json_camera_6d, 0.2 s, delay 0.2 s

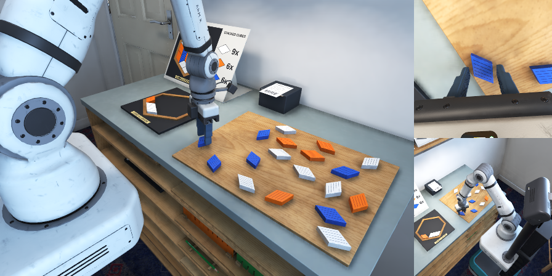R -8 -6 805, 2 84 54, 41 49 -77, 45. Base. Camera 466, -2 -84 -54
{"arm": {"position": [-0.008, -0.006, 0.805], "rotation": [0.913, -0.234, 0.335, 0.408, 0.491, -0.770], "gripper": 0.045}, "base": [0.000, 0.000, 0.000]}

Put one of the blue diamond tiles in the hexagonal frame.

{"arm": {"position": [-0.008, -0.003, 0.808], "rotation": [0.913, -0.235, 0.334, 0.408, 0.490, -0.770], "gripper": 0.045}, "base": [0.000, 0.000, 0.000]}
